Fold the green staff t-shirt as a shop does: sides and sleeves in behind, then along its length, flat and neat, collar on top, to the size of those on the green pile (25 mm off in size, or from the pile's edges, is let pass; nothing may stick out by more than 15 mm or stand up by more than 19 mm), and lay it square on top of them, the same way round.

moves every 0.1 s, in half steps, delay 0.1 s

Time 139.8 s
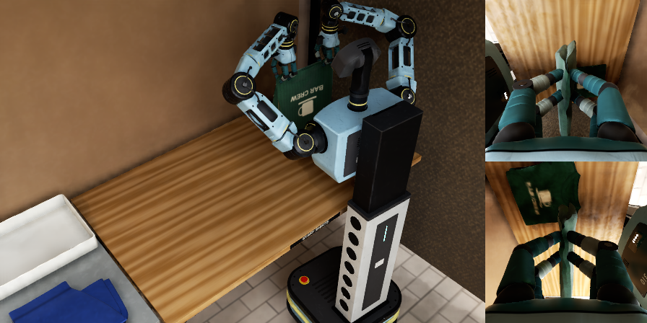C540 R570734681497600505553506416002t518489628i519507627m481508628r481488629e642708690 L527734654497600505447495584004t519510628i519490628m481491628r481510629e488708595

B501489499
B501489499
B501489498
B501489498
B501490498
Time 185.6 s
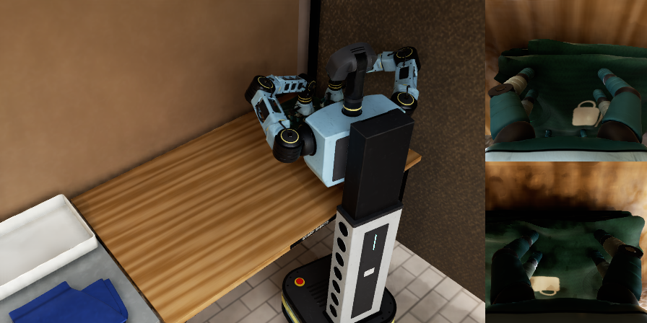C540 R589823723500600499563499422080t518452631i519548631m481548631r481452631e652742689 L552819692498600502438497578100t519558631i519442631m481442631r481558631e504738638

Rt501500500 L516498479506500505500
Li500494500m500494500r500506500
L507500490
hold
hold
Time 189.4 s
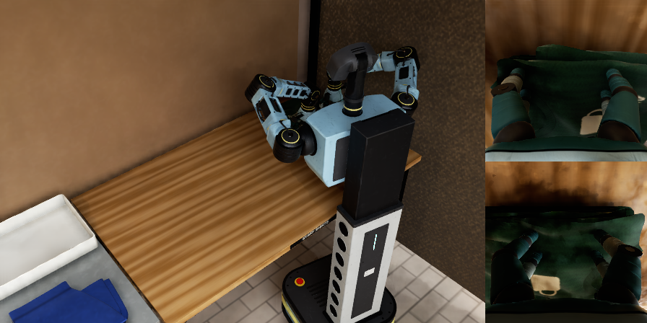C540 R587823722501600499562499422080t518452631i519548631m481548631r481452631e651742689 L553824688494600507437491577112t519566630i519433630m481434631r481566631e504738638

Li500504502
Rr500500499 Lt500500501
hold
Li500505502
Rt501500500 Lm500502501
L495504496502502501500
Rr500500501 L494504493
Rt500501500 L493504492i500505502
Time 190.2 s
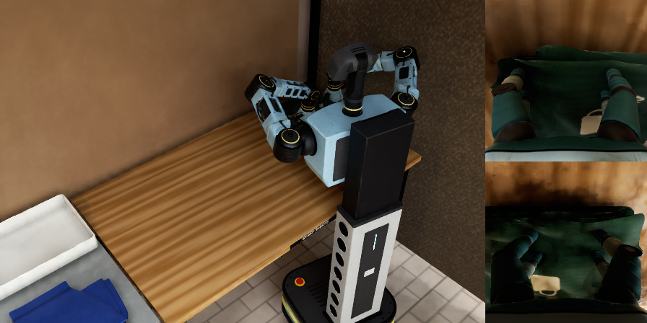C540 R587823722500600499562499422080t519452631i519548631m481548631r481452631e651742689 L553824688495600507437491577112t519566631i519434631m481434631r481566631e503738637

hold
L492504494
Rt499500500 L492504494
L490504493
L493502492500502500500t500499499m500502500
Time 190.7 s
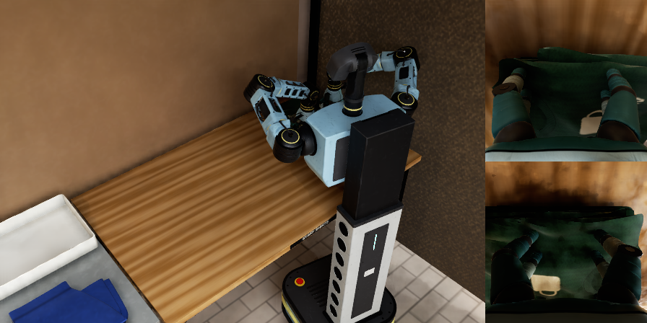C540 R587823722500600499562499422080t519452631i519548631m481548631r481452631e651742689 L552824687495600507437491577112t519566631i519434631m481434631r481566631e502737637

L493502492
L493502492
L493502492
L492502494t500501501
L494502495i500502501m500499500
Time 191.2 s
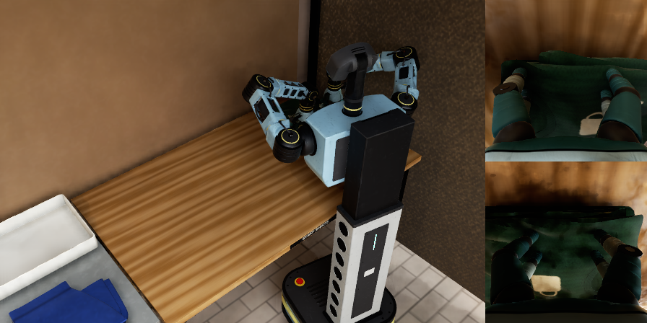C540 R587823722501600499562499422080t518452631i519548631m481548631r481452631e651742689 L551824686496600507437492577112t519566630i519435632m481436631r481566631e501737636

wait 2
Li500501501
Rt501500500 Li500501500
R499494497
R499486497 Lm500499500
R499480497 Li500501500
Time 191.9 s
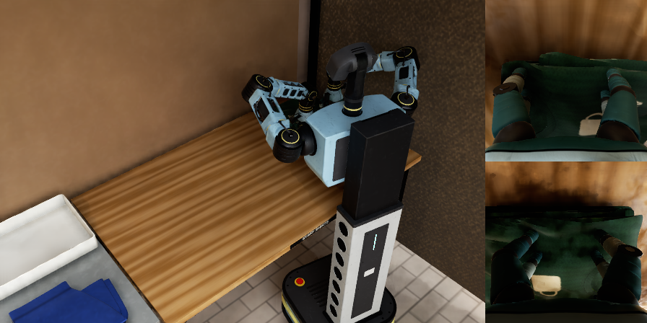C540 R587822722500600499562499422080t519452631i519548631m481548631r481452631e651742689 L551824686496600507437492578112t519567631i519435631m481434631r481566631e501737636

R499476497
R499474497t499500500 L497498497
R498472499 L495492496500500500500
R498472499502500501500 L495482496i500500501
R497470501 L495474496498500499500
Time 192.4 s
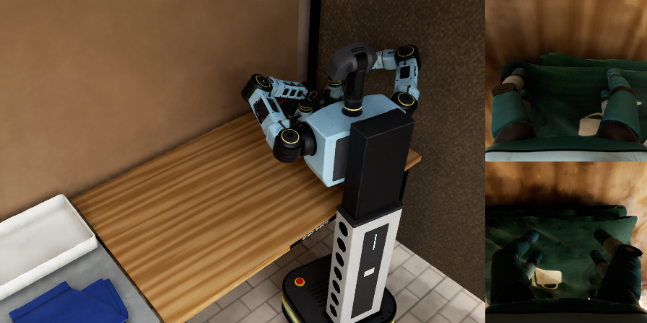C540 R587817722500600500562499422080t518452631i519548631m481548631r481452631e652740689 L550823686496600506437492577112t519567631i519435631m481434631r481566631e500736636

R497468501504500502500 L498472495i500499500
R496466505 L498474495t500499500i500501500m500502500r500499500
R495464506504500502500 L493482490498500499500t500494500i500504499m500505500r500495500
R493464510 L486490487496500498500t500494500i500506500m500506500r500494500
R492464512504500502500 L479496479t500489500i500511500m500511500r500489500
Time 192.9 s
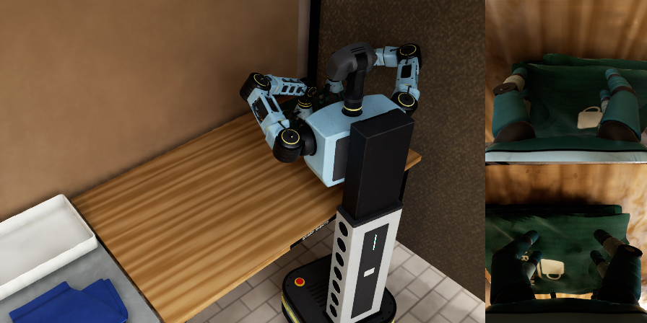C540 R587810724499600502562502422080t518452631i519548631m481548631r481452631e653738688 L549819685496600505437494578108t519562632i519438632m481438631r481563631e498734635

R492464512 L470500469497500497500t500490500i500511500m500511500r500489500
R493466510504500502500 L464500462497500497500t500490499i500510499m500511499r500489499
R494468508503500503500 L461500456495500496500t500490499i500510499m500511499r500490499
R495472506e495484498 L462502459t500490500i500510500m500511500r500489500
R498474505e495486498 L466502463495500498500t500488500i500511500m500512500r500488500
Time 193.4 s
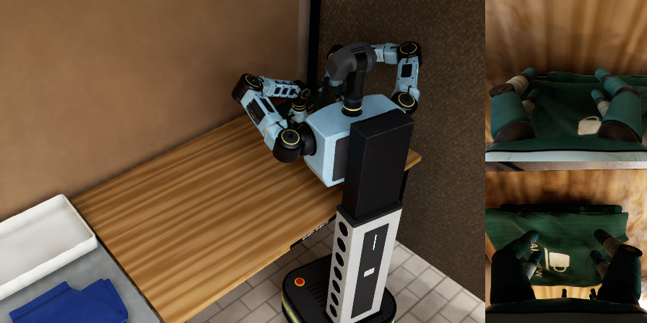C540 R585803727497600503562504422080t518452631i519548631m481548631r481452631e653736687 L542819678499600503437497578078t519546631i519453631m481453631r481547631e490733630

R498476505502500501500 L473504473t500488500i500512500m500513500r500487500
R498478505504500502500 L481504478t500489500i500511500m500512500r500488500
R498478505 L486508483498500499500t500488500i500512500m500512500r500488500
R498480504 L489514484t500494500i500512500m500511500r500488500
R499482502502500501500 L489520484498500499500t500493500i500512500m500511500r500489500
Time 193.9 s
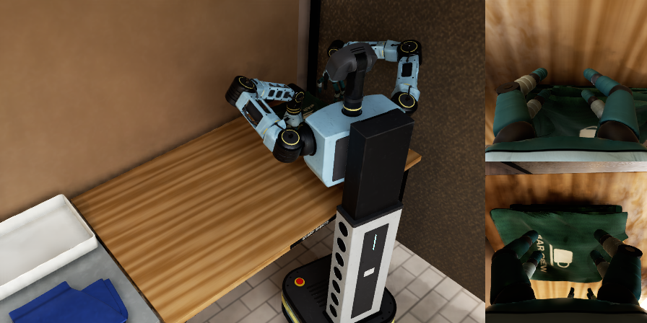C540 R585799728496600505562506422080t518452631i519548631m481548631r481452631e653734687 L538820673500600501437499578045t519530631i519469631m481470631r481530631e486733627

R497482501 L491524485t500494500i500506500m500506500r500494500e497506501
R497484501504500502500 L495526487498500499500i500506500m500505500r500495500
R497484501 L498528490t500495500i500506500m500505500r500495500
R499488502 L499522493t500495500m500505500r500495500
Lt500495499i500507498m500507498r500493498
